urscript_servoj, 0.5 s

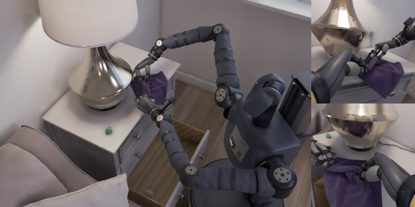R joints 29 120 -57 93 -10 43 147, 393 -555 761, 12 53 -84, 98 -21 1, 0, tips 19 44 123, 26 53 127, 5 44 123, -12 114 119, -24 66 109. L joints 85 -19 -95 71 27 -15 107, 401 -423 775, -27 -77 -58, -71 56 -42, 0, tips 14 -42 126, 25 -48 125, 6 -52 128, -13 -73 122, -22 -42 51. Torso joints 392. Camera 692 661 2007, -19 -63 -75, -96 28 1
servoj([0.5051, 2.0873, -0.9928, 1.6276, -0.1691, 0.7508, 2.5599]) # right
rq_move(255) # right
set_thumb([0.019, 0.044, 0.123]) # right
set_index([0.026, 0.053, 0.127]) # right
set_middle([0.005, 0.044, 0.123]) # right
set_ring([-0.012, 0.114, 0.119]) # right
set_little([-0.024, 0.066, 0.109]) # right
servoj([1.4782, -0.3371, -1.6641, 1.2406, 0.4671, -0.2674, 1.8758]) # left
rq_move(255) # left
set_thumb([0.014, -0.042, 0.126]) # left
set_index([0.025, -0.048, 0.125]) # left
set_middle([0.006, -0.052, 0.128]) # left
set_ring([-0.013, -0.073, 0.122]) # left
set_little([-0.022, -0.042, 0.051]) # left
set_torso([0.392])

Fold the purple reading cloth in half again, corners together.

servoj([0.4772, 2.0698, -0.9883, 1.6090, -0.1757, 0.7735, 2.5808]) # right
set_thumb([0.020, 0.072, 0.108]) # right
set_index([0.018, 0.033, 0.118]) # right
set_middle([0.005, 0.034, 0.116]) # right
set_ring([-0.017, 0.101, 0.123]) # right
set_little([-0.030, 0.069, 0.110]) # right
servoj([1.4806, -0.3539, -1.6725, 1.2141, 0.4786, -0.2562, 1.8748]) # left
set_thumb([0.020, -0.080, 0.106]) # left
set_index([0.018, -0.031, 0.116]) # left
set_middle([0.004, -0.030, 0.114]) # left
set_ring([-0.013, -0.073, 0.121]) # left
set_little([-0.021, -0.041, 0.051]) # left
